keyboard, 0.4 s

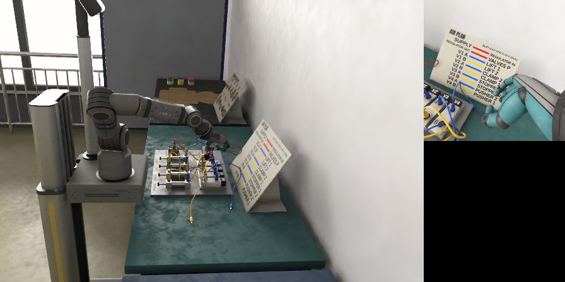R 53 584 1293, -3 91 41, 100 2 2, 13, tips 14 21 90, 15 58 92, 5 37 63. Base. Camera 832, 2 39 92, 100 -6 0

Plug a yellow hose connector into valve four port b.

> a9 f7 s44 k16 q3 l1
